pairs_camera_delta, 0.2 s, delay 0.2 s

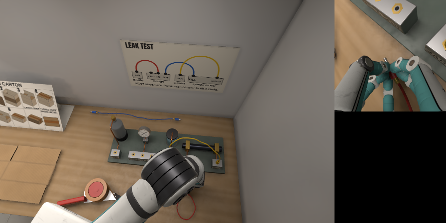R -27 324 991, -58 21 79, 72 58 37, 15, tips 0 -11 143, 11 -3 142, 13 11 144, -13 12 144, -10 -3 142. Base. Camera 1069, 0 -53 -85

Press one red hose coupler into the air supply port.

position x=-29 y=-22 z=-17 rotation rx=-0.4 ry=+0.5 rz=-1.3 grip=-15 thumb thumb_x=+0 thumb_y=+2 thumb_z=-1 index index_x=-3 index_y=+0 index_z=-1 middle middle_x=-7 middle_y=-3 middle_z=-3 ring ring_x=+7 ring_y=-2 ring_z=-3 little little_x=+3 little_y=+0 little_z=-1 | base forward=+0 left=+0 turn_left=+0.0
